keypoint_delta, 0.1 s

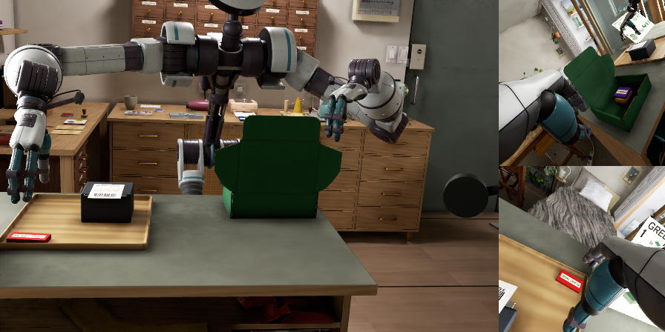R -465 381 1238, 1 100 1, 2 1 -100, 119, tips 21 -14 152, 30 129 154, 6 130 155. L 265 296 1631, -15 94 -31, 41 34 85, 30, tips 21 -33 153, 30 -83 155, 6 -84 154. Base. Camera 1361, 1 24 97, 100 -6 0

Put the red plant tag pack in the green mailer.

R497500495499501500495500500t501500500i500499500m500499500 L500500500498498496502501504t500500500i500500500 B500500500
